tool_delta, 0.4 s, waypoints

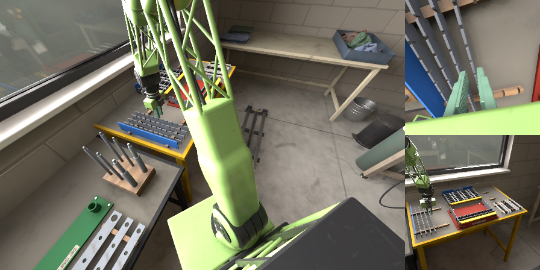R -242 569 628, 0 100 0, 37 0 93, 19. Base. Camera 627, 0 76 65, 100 0 0

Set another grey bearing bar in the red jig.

R500501549500500500500 B500500500
